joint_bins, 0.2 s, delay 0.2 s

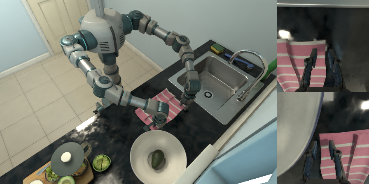R joints 86 3 -106 45 -81 77 -51, 617 -43 929, -3 0 -100, -100 -3 3, 31. L joints 79 27 -88 63 -96 83 -52, 606 202 928, -3 0 -100, 100 3 -3, 31. Torso joints 430. Base. Camera 881 -390 1862, -47 36 -80, 60 80 1

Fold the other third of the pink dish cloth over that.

128 128 128 129 128 129 129 41 127 129 128 129 129 128 128 42 128 128 128 128
